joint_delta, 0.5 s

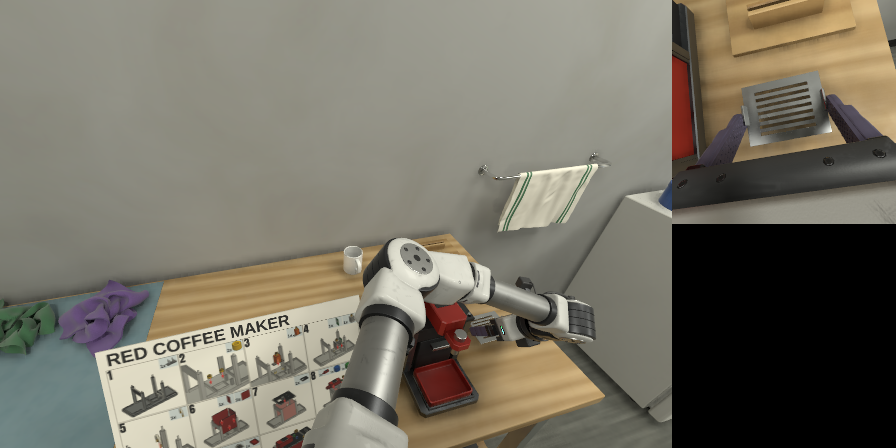R joints 26 94 114 82 115 80 62, 623 -514 43, 58 2 -82, 4 -100 0, 97. Torso joints 670. Base. Camera 256 -21 680, 80 -19 -57, -23 -97 0

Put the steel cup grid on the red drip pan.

R494520487512485513508491
